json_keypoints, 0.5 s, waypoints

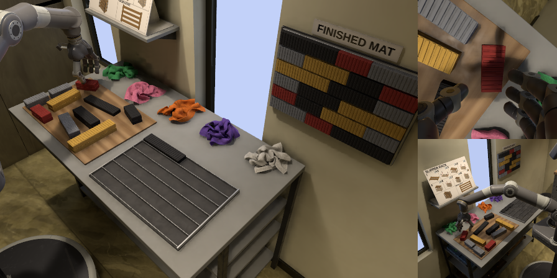R 597 525 100, 7 6 -100, 72 69 9, 60, tips 0 -43 176, 30 40 178, 0 40 178, -30 40 178. Base. Camera 292 -976 955, 42 62 -66, 83 -55 1
{"arm": {"points": [589.2, 517.5, 219.5, 568.4, 497.2, 96.4, 625.9, 552.6, 103.6], "thumb": [0.0, -43.0, 176.2], "index": [30.3, 39.9, 178.2], "middle": [0.0, 40.4, 177.9], "ring": [-30.3, 40.3, 177.9]}, "base": [0.0, 0.0, 0.000]}

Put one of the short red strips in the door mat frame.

{"arm": {"points": [587.1, 542.5, 215.6, 566.4, 521.5, 92.5, 622.4, 579.1, 99.6], "thumb": [0.0, -42.7, 176.2], "index": [30.3, 40.3, 178.3], "middle": [0.0, 40.2, 178.0], "ring": [-30.3, 40.0, 177.9]}, "base": [0.1, 0.0, 0.000]}
